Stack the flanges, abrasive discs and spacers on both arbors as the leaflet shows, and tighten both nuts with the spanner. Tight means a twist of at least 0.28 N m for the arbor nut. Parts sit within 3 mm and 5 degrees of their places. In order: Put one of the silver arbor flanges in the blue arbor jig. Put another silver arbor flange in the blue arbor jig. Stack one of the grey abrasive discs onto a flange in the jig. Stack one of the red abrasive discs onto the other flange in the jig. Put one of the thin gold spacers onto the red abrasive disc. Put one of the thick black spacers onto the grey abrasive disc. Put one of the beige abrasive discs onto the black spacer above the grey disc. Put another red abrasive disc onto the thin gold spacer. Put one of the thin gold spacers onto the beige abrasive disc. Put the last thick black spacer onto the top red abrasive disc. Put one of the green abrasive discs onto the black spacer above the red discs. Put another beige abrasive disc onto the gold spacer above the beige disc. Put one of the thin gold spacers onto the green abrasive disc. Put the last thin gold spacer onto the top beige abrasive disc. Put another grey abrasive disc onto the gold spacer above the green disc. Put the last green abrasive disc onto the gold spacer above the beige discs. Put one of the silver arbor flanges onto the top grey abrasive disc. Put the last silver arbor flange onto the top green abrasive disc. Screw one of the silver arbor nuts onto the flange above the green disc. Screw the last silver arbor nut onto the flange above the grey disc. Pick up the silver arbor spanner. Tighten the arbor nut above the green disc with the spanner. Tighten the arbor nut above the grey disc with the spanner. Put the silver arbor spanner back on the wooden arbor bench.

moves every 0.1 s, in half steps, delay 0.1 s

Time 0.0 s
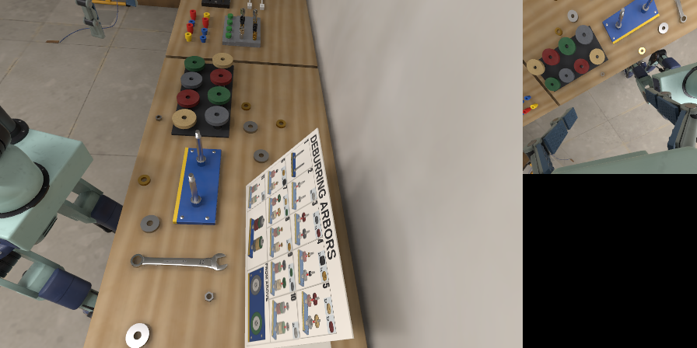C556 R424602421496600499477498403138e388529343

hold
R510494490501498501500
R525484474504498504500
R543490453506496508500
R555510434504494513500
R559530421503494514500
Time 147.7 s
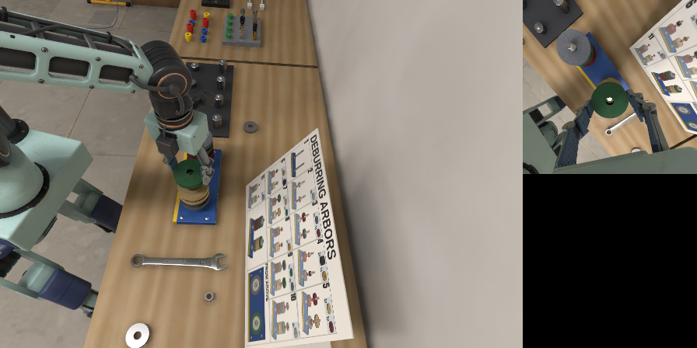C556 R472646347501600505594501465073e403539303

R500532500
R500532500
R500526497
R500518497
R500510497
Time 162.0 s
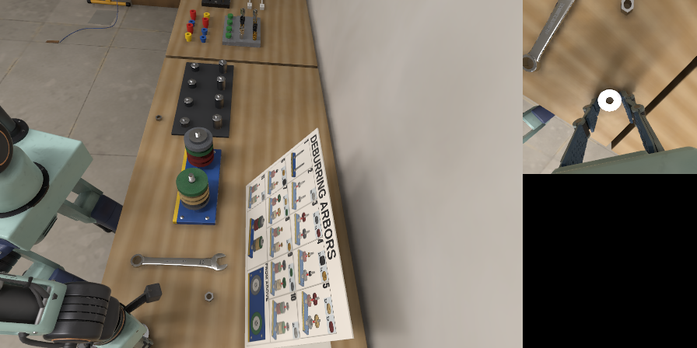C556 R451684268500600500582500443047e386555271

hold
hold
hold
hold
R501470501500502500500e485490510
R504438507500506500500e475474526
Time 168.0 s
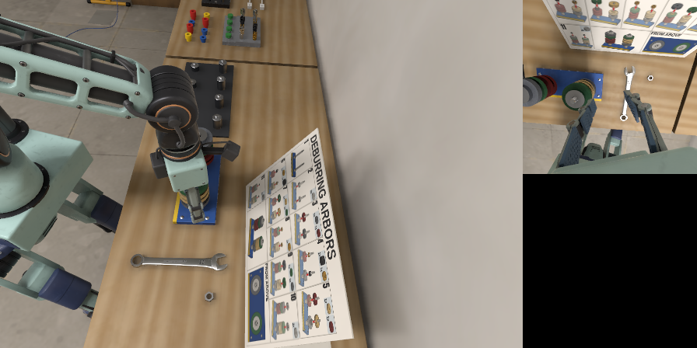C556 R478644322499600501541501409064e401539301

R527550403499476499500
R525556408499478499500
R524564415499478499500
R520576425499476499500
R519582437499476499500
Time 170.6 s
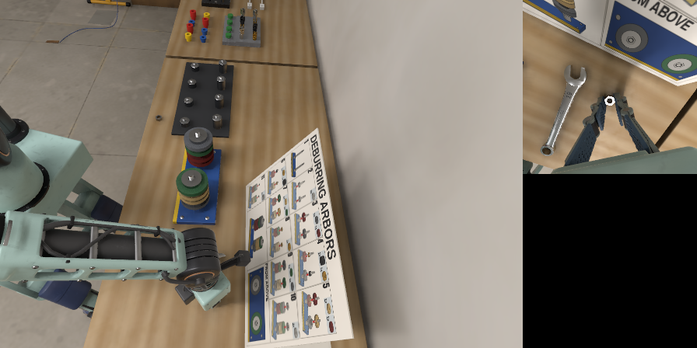C556 R487684289500600500567500426018e416563276

hold
hold
hold
R499472501500494500500
R499444504500486500500
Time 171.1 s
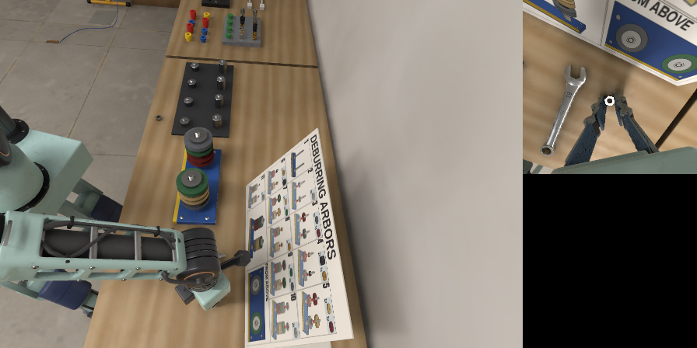C556 R487682289500600500568500427018e415562276

R497432511500462500500
R496438518500438500500e472488495
R492444528499426501500e476494491
R489448534499424501500
R489452540501426501500
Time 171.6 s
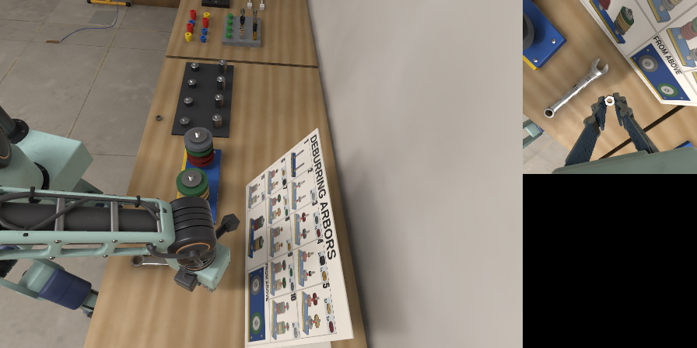C556 R485665295500600499596499473018e408558277

R489456545501426501500
R490458548500424500500
R488462550500426500500e491502494
R485464553501426501500e496508490
R485466553500424503500e500508492
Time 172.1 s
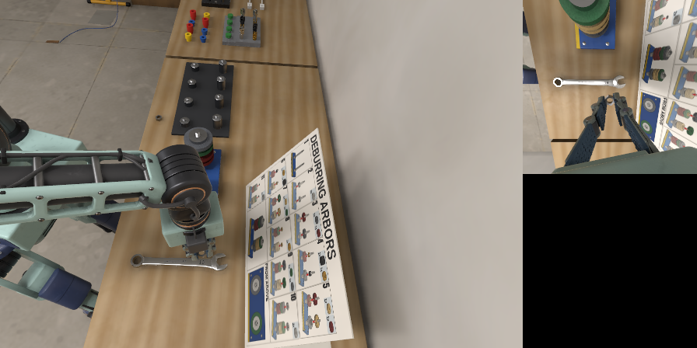C556 R482654308500600500590500543018e404557276

R485468555499424501500e504508493
R485470555500426500500
R484472557501426501500
R485474558501426501500
R485476558501424501500
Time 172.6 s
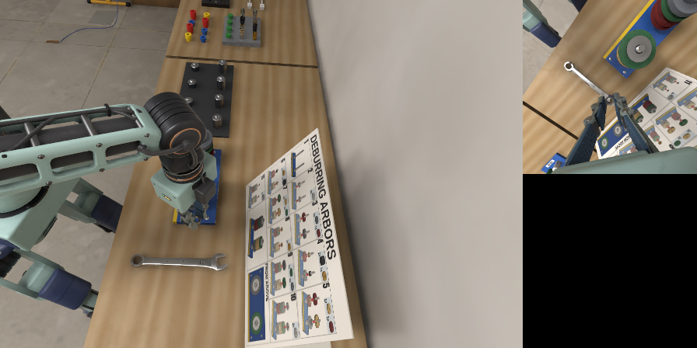C556 R478645323500600500540500592018e406559275

R485478558500426500500e527520495
R484480560500426500500
R483484561501426501500
R484486563501426501500
R486490561500428500500
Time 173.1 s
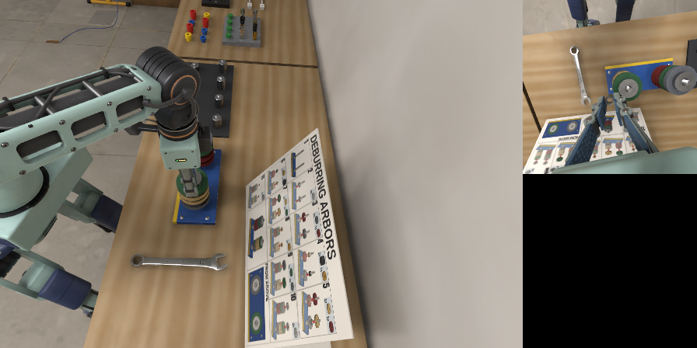C556 R474640340500600500470500595018e415564275

R488502550500442500500
R489510537501460501500
R495508520501480501500
hold
R500500500501500499500
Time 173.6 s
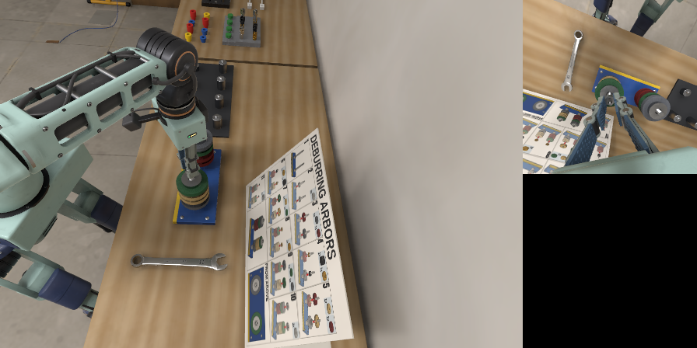C556 R472641348499600500440500580018e421567277

hold
R499500499500500500500
R500500500
hold
hold
hold
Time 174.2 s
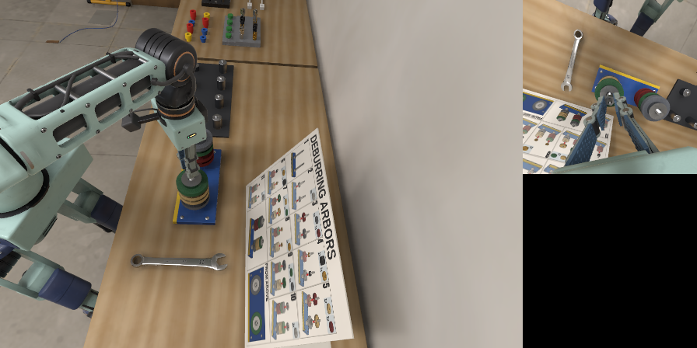C556 R472641348500600500440500580018e421567276

R501508501
R503516500
R503518500
R500516500
R499516501e507512496
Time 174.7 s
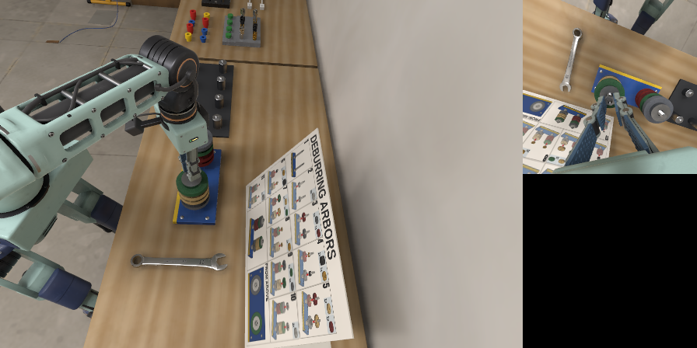C556 R472645348500600500441500580018e422568276

R500516500
R500510500
hold
hold
R501504501500546500500
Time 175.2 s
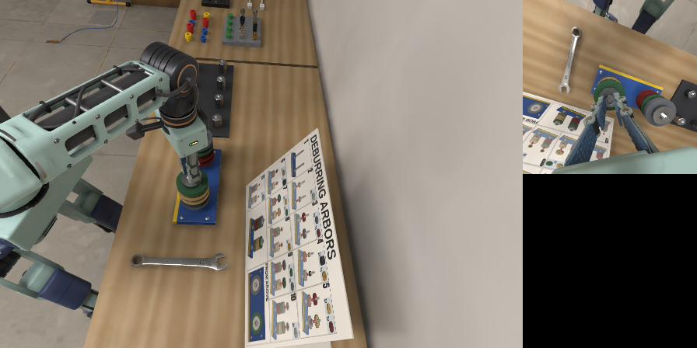C556 R472646348500600500441500580018e422569276

R501504501500592500500
R501504501500610500500
R501502501500612500500
R501502501500612500500
R501502501500612500500e474452541
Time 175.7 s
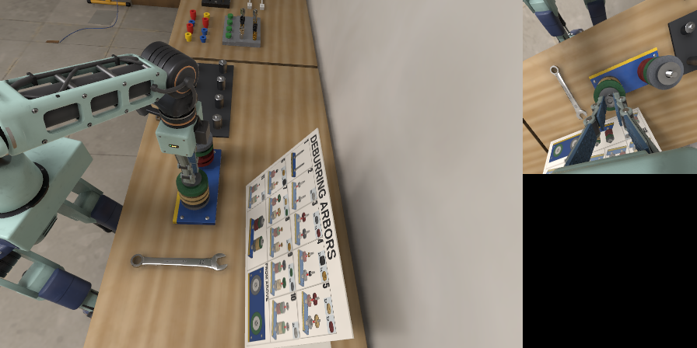C556 R472646348500600500533500595018e415555284

R501502501500610500500
R501502501500610500500
R501502501500610500500
R501502501500610500500
R500502500500612500500
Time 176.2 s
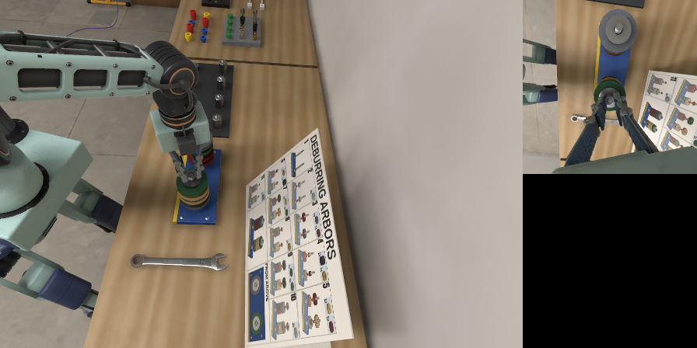C556 R472647348500600500598500519018e408542299

R500502500500610500500e480468553
R501502501500610500500
R501502501500610500500
R501502501500610500500
R500502500500610500500
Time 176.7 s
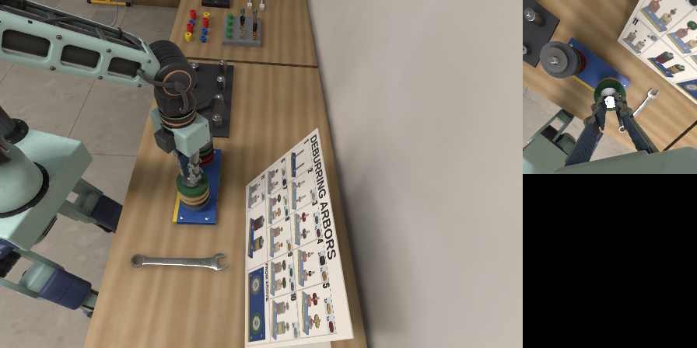C556 R472647348500600500565500424018e403535314

R500502500501610499500
R501502501500610500500e493494527
R501502501501608501500
R501502501501610499500
R501502501500612500500
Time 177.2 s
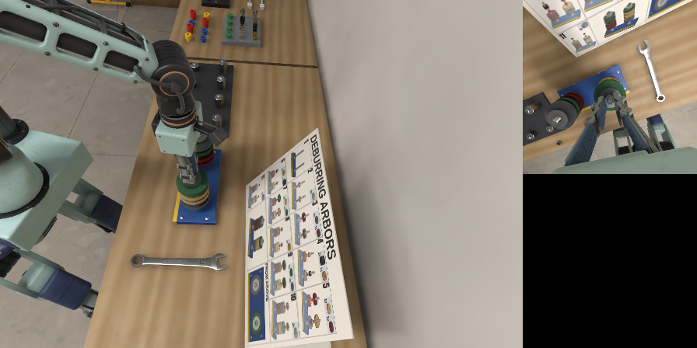C556 R472647348500600500467500405018e401532323

R501502501500610500500
R501502501501610499500
R501502501501610499500
R503502500500610500500e499498507
R503502500501612499500
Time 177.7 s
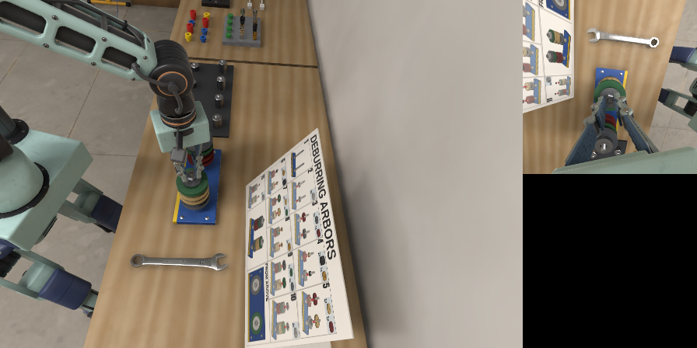C556 R472647348500600500402500481018e400532327

R503502500501610499500
R503502500500610500500
R503502500500610500500
R503502500501602499500
R503502500501564499500
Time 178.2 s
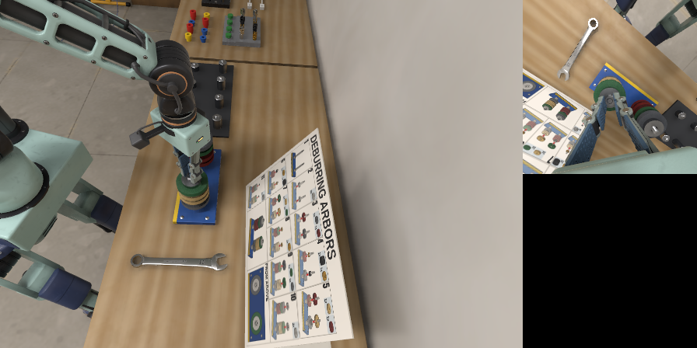C556 R472647348500600500433500574018e399531330

R503502500500522500500
hold
hold
R503502500500498500515
hold
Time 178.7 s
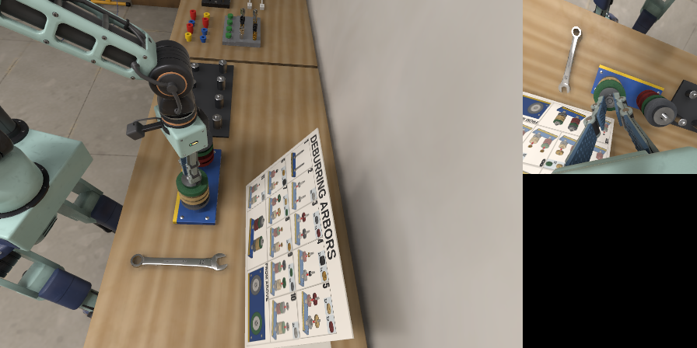C556 R472647348500600500441500581020e400531331

hold
hold
R497500500500492500500
R499500501500454500500
R500500500500412500500e501500487
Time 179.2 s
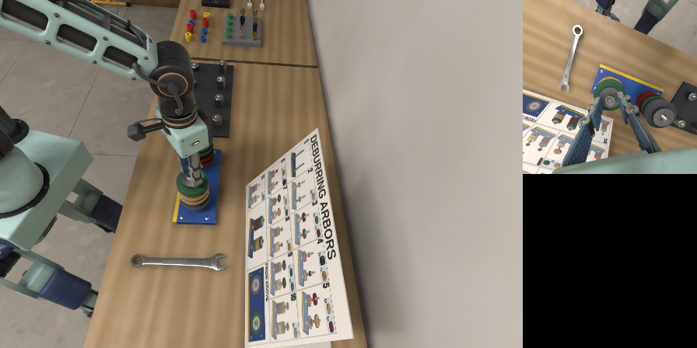C556 R472647348500600500429500571033e400531330

R501500499500392500500
R500500497500390500500
R499500501500390500500
R499500501500390500500
R500500500500390500500e503502483
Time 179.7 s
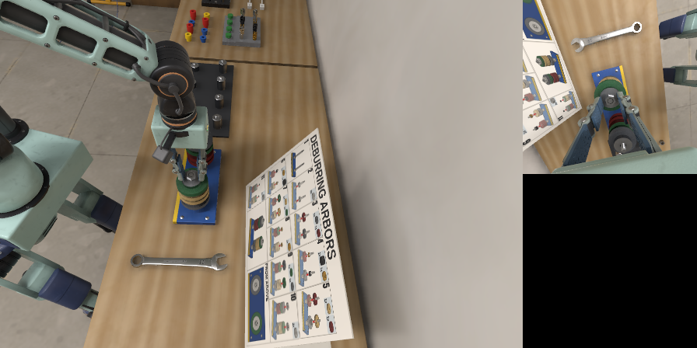C556 R472647348500600500403500476033e400532327

R501500499500388500500
R500500500500388500500
R500500500499390499500
R500500500499392499500e504504476
R500500500500390500500
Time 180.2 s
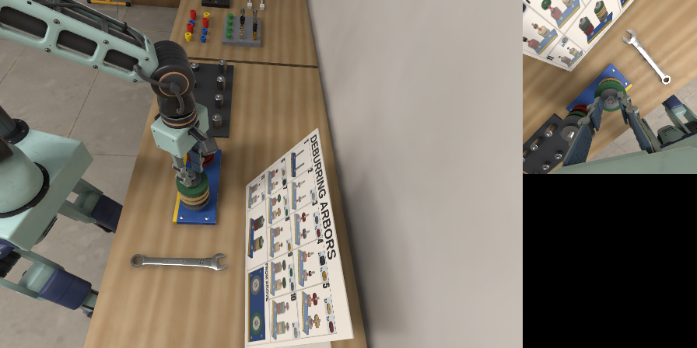C556 R472647348500600500473500404033e401533322

R500500500500390500500
R500500500500390500500
R500500500499390501500e512512462
R500500500500390500500
R500500500500390500500e513518452
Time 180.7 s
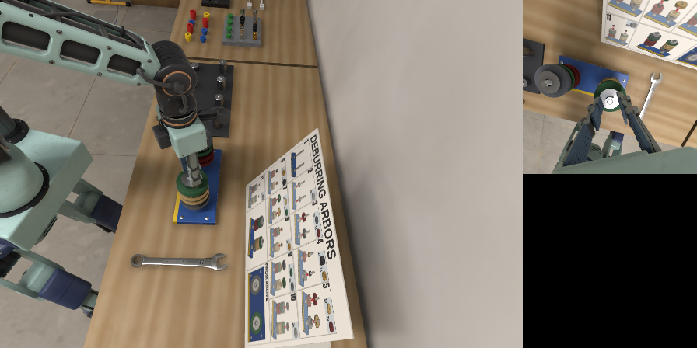C556 R472647348500600500570501429033e403535313

R500500500499392499500
R500500500499390499500
R499500501500390500500e524532440
R500500500500390500500
R501502499500390500500
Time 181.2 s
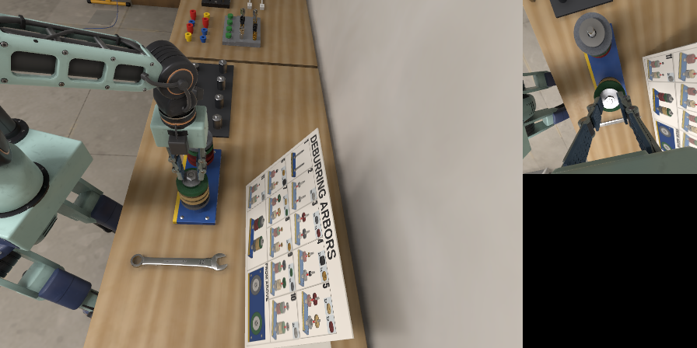C556 R472647348500600500597500525033e408543298

R499502501500390500500
R501500501499390499500e530550446
R500500500499390499500
R500500500500390500500
R500500500499390501500
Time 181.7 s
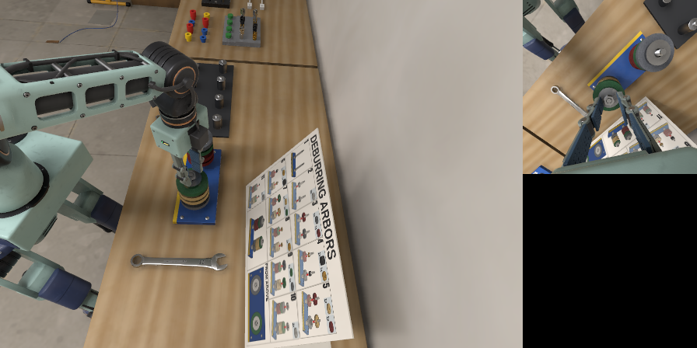C556 R472647348500600500527500596033e416556283

R500502500500392500500
R499502501500390500500e529558467
R499500499500396500500
R500500500499436499500
R500500500499478499500
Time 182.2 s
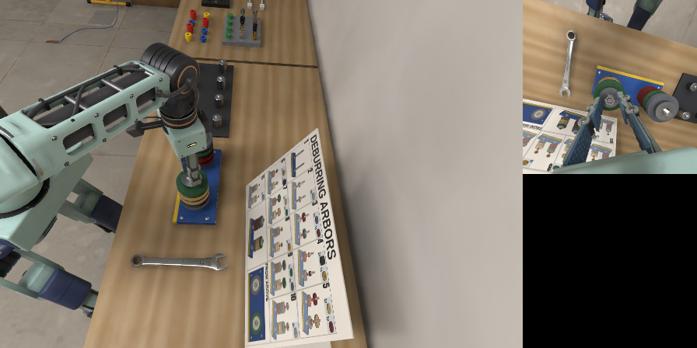C556 R472647348500600500441500581033e422569276

hold
hold
R500500500501502501476
hold
hold
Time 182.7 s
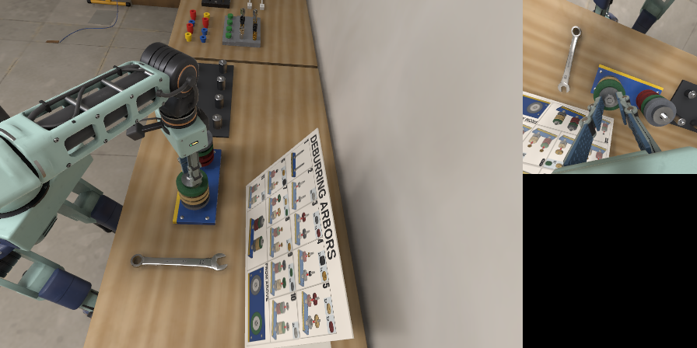C556 R472647348500600500440499580019e422569276

hold
hold
hold
R500502500500508500500
R500502500500546500500
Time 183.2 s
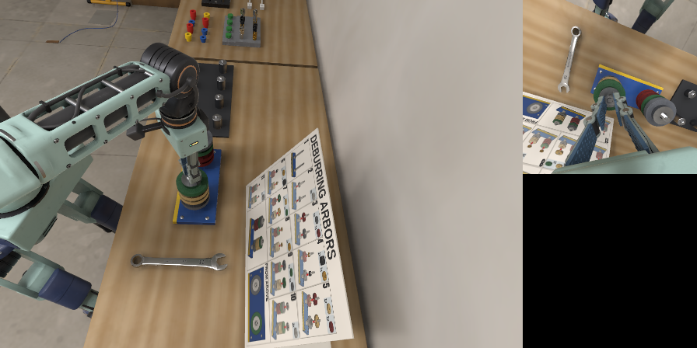C556 R472647348500600500442500582018e422569276

R500500500500588500500
R500500500500606500500e476450530
R500500503499608501500
R500500503500610500500
R500500503500610500500
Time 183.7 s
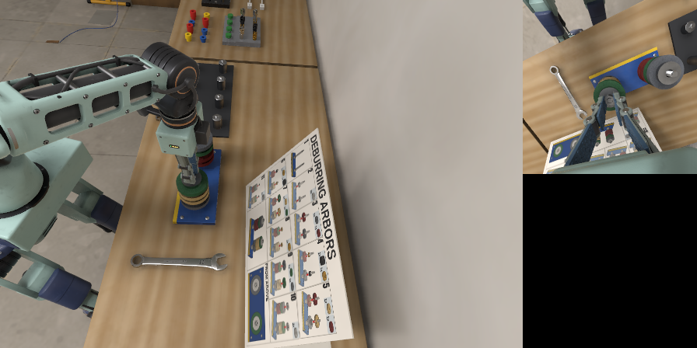C556 R472647348500600500532500595018e415555284

R500500503500610500500
R500500503500610500500e475454549
R500500503500610500500
R501500504500610500500
R501500504500612500500
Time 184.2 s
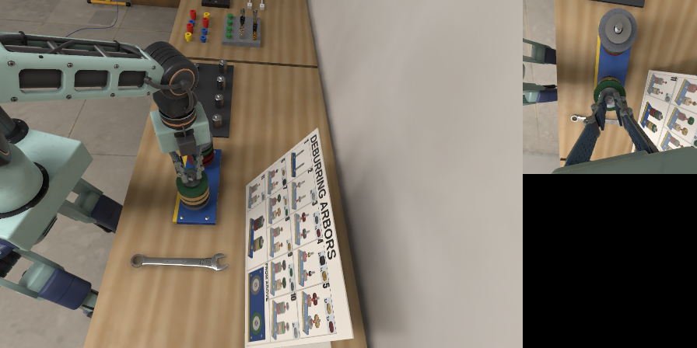C556 R472647348500600500598500519018e408542299

R501500504500610500500
R503500503500610500500
R503500503501610499500e484480548
R503500503501610499500
R503500503501608499500
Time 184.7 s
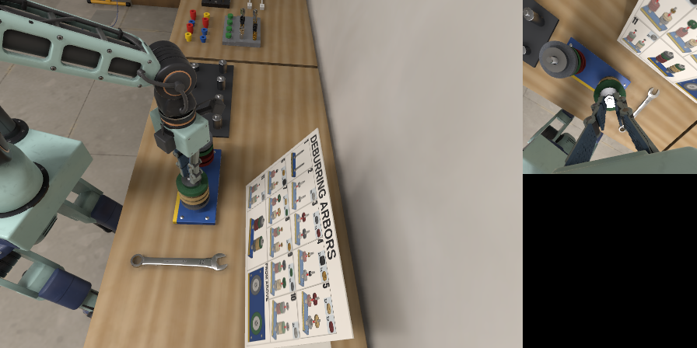C556 R472647348500600500565500424018e403535313

R503500503501610499500
R504500501501610499500
R504500501500610500500
R504500501500610500500e496496518
R504500501501610499500
